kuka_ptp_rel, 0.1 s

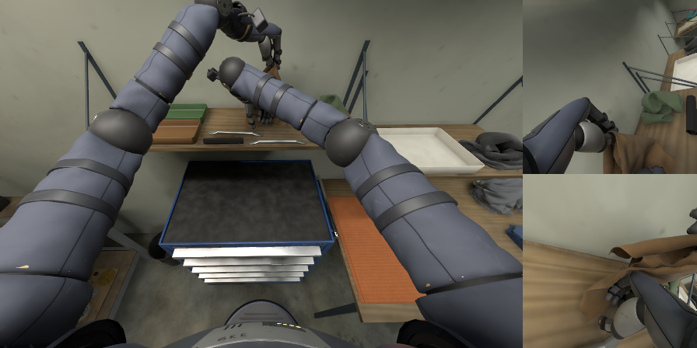R joints 88 -6 -73 51 38 -99 83, 685 16 1300, 3 -1 -100, 82 -58 3, 27, tips 15 26 124, 21 68 125, 4 68 125, -13 68 122, -28 70 109. L joints 90 9 -50 59 69 -63 -3, 715 -39 1472, 27 -28 -92, -65 66 -39, 0, tips 14 -41 125, 22 -52 126, 4 -51 126, -13 -47 121, -28 -49 109. Torso joints 940. Base. Head 0 49. Camera 129 0 1649, 66 0 -75, 0 -100 0

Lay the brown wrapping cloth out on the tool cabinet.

R: PTP_REL {A1 0.38, A2 -0.06, A3 -1.19, A4 -0.37, A5 1.07, A6 0.10, A7 1.04}
R: GRIP(27.2)
L: PTP_REL {A1 -0.25, A2 0.09, A3 -0.07, A4 0.28, A5 -0.11, A6 0.13, A7 0.11}
SET_torso({t1 2.1})
